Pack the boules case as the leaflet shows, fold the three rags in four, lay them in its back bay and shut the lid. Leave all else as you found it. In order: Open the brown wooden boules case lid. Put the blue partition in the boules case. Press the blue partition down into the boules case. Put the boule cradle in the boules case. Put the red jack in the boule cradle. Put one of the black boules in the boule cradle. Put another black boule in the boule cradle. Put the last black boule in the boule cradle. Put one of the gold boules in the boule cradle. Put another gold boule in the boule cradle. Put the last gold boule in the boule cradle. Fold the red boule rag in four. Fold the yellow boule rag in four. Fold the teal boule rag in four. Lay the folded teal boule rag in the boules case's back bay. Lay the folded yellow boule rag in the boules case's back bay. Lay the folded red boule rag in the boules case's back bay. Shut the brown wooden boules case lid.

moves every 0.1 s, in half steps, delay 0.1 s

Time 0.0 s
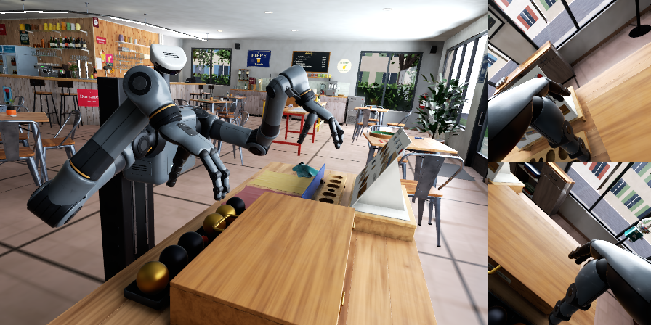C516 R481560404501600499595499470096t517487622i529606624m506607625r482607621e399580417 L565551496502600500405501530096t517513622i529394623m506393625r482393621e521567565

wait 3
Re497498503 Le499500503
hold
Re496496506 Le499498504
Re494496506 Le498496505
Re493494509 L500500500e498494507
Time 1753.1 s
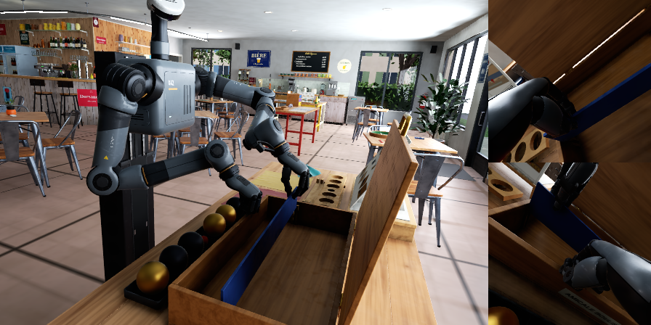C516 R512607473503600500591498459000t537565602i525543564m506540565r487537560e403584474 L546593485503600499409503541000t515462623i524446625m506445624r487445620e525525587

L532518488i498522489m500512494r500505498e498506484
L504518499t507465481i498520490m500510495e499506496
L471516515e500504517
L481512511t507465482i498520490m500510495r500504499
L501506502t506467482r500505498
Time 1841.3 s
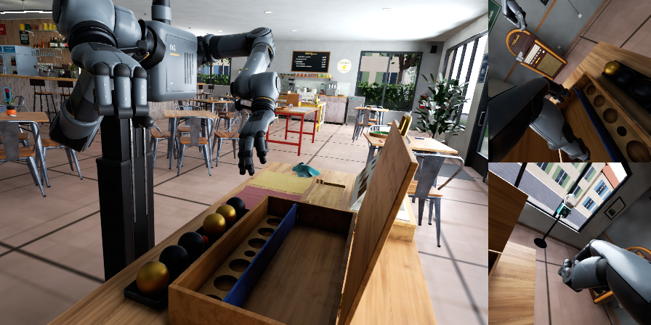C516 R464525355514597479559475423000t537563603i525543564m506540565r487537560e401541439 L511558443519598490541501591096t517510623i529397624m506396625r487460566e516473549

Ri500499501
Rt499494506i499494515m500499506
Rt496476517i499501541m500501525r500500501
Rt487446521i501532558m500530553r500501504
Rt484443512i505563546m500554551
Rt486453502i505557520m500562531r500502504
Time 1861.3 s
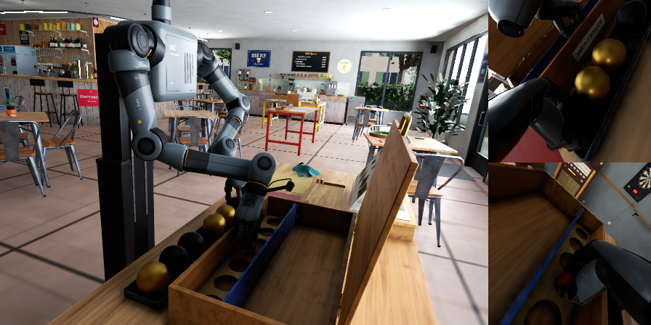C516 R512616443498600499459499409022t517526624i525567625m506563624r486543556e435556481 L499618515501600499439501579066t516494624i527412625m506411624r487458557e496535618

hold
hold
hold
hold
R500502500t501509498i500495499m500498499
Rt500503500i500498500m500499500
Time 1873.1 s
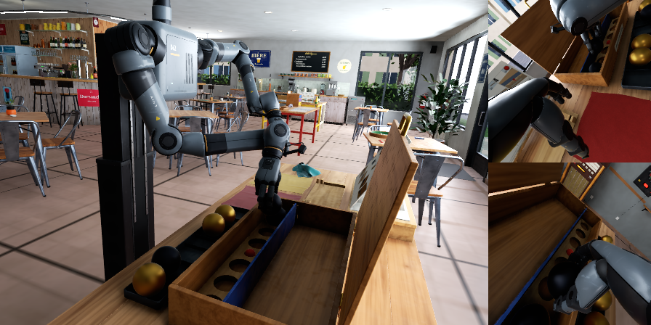C516 R527599476503600508462508408066t517505624i527587625m506587624r487542557e445553484 L538574563501600499454502589090t517506624i528400625m506400625r487460566e491474650

R499544496
R499540498 L498500501
R499534498500500500500
R497528499
R497522499
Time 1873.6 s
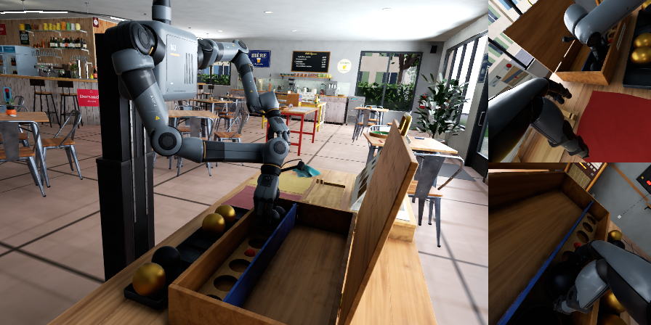C516 R527611475503600508463508408066t517505624i527587625m506587624r487542557e445553483 L538574564501600499454502589090t517506624i528400625m506400625r487460566e491474650

R498516501
R499510504
hold
hold
hold
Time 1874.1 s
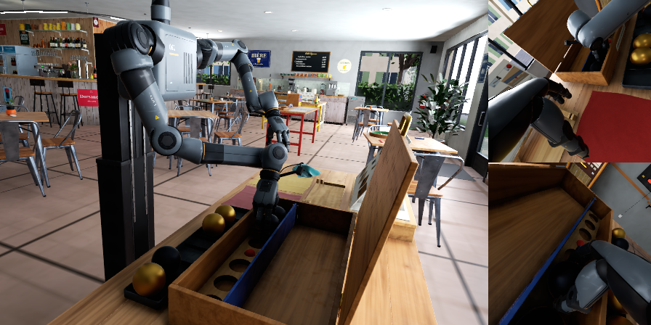C516 R527614475504600508462509408066t517505624i527588625m506587624r487542557e445553483 L537574564501600499454502589090t517506624i528400625m506400625r487460566e491474650

hold
R498504505498496501500 L501500502
R496500506495490498500
R496496506494484496500
R497492503494480496500t501538494i498478498r500501499 L500500500
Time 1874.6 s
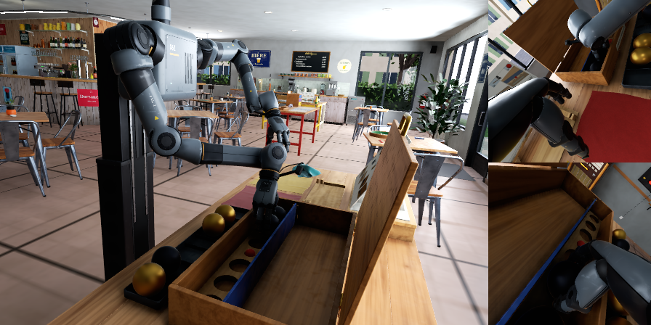C516 R526613475505600506467508406066t519505624i527588625m506587624r487542557e443554482 L538574564501600499454502589090t517506624i528400625m506400625r487460566e491474650

R497490503494476496500
R499490504497472497500
R499492503500472500500
R501494502500472500500
R500494500500472500500e485502471
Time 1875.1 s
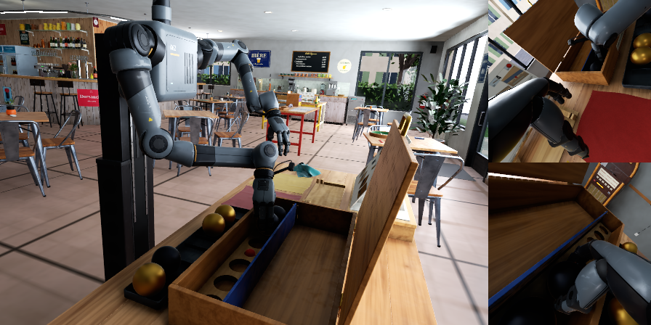C516 R526613475506600505489506401066t517505624i527588625m506587624r486543556e437556478 L538574564501600499454502589090t517506624i528400625m506400625r487460566e491474650

R501492502500472500500e489498459
R498494501500474500500e492496454
R501496502500476500500
R498502501500478500500
R499506503500482500500
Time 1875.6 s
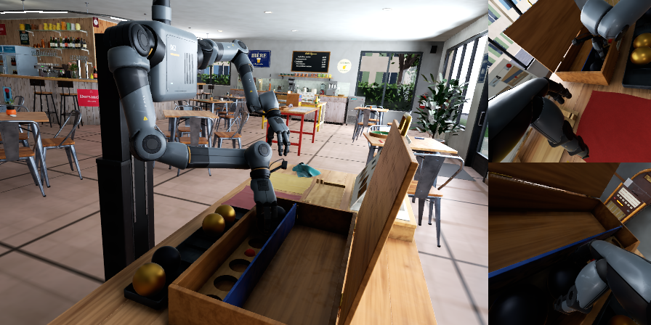C516 R527613476504600506514506401066t517505624i527588625m506587624r486543556e435555469 L538574564501600499454502589090t517506624i528400625m506400625r487460566e491474650

R498506501500488500500
R500504500501492497500
Re495502504
R499496498500498500500
hold
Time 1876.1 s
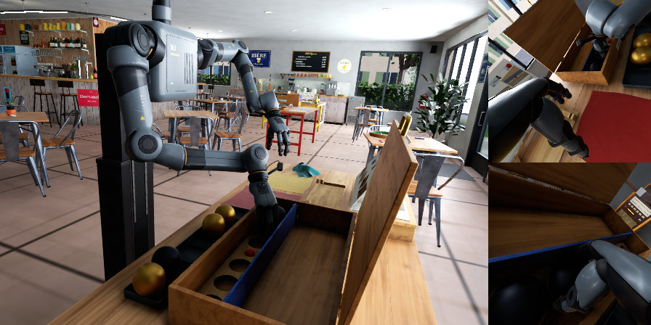C516 R527615476505600507522506403066t517505624i527588625m506587624r486543556e433555468 L538574564501600499454502589090t517506624i528400625m506400625r487460566e491474650

hold
R500500500t502530497i499484499m500485498
Rt501510500i500495500m500495500
R498498501t500499500i500501500m500501500
Rt500499500i500501500m500501500
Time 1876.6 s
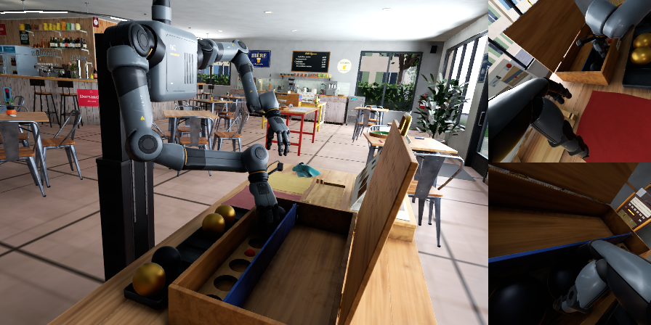C516 R527615476504600507523506403069t517503624i527589625m506588625r486543556e433555468 L538574564501600499454502589090t517506624i528400625m506400625r487460566e491474650

Rt500499500i500502500m500502500
Rt500499500i500502500m500502500
Rt500495500i501505500m500505500r500499502
Ri500505500m500505500r500499505
Rt500498500i500503500r500499505
Rr500499505
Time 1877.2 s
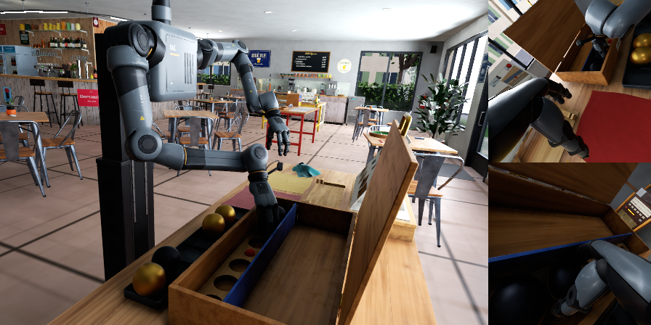C516 R527615476504600507523506403081t516497624i528595625m506594625r487542560e433555468 L538574564501600499454502589090t517506624i528400625m506400625r487460566e491474650

Rr500499505
Rr500499504
Rr500499503
hold
hold
R500488500r500500501
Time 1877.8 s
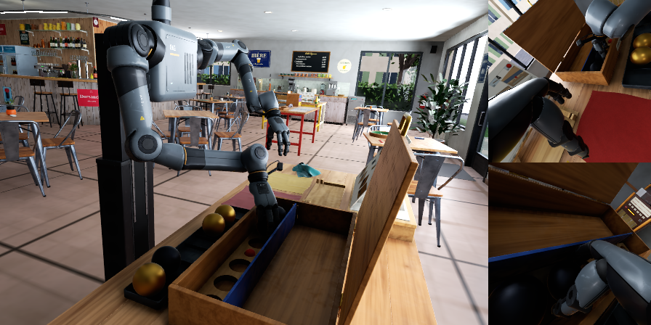C516 R527615476504600507523506403080t516498624i528595625m506595625r487540566e433555468 L538574564501600499454502589090t517506624i528400625m506400625r487460566e491474650

R499472498
R499456498
R501444497
R501432497
R498426494m500501500
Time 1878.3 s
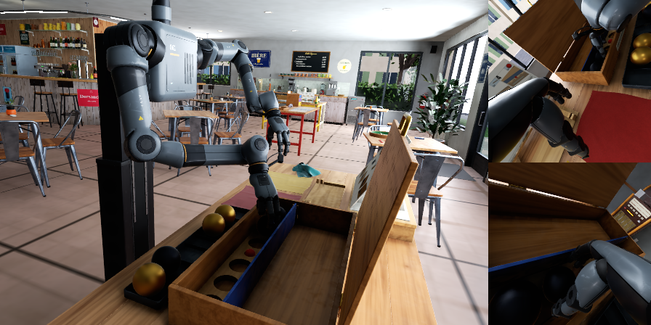C516 R527604475504600507523506403080t516498624i528595625m506595625r487540567e433555467 L538574564501600499454502589090t517506624i528400625m506400625r487460566e491474650

R482436485498496501500
R465454474498488501500t500499500i500501500m500501500
R447472460498482501500
R435484451498480501500i500502500m500501500e425488446 L499498498
R428488449496478501500i500501500
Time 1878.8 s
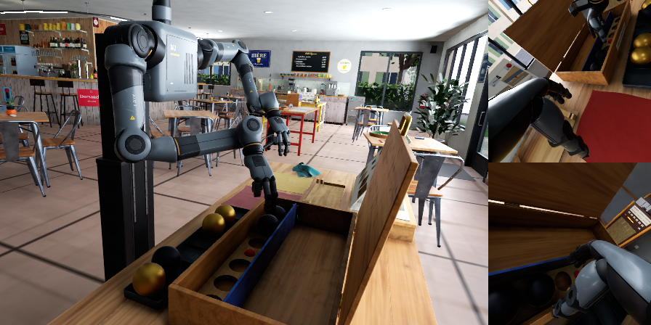C516 R518591469504600506532505405082t516497624i528596625m506596625r487540567e421554458 L538574564501600499454502589090t517506624i528400625m506400625r487460566e491474650

R424486449496478501500t501499500i500501500m500502500
R426486448496478501500
R430488447496478501500t500498500i500501500m500502500
R429492445496478501500i500501500e408444452
R427496446498478501500i500502500m500501500e407434455
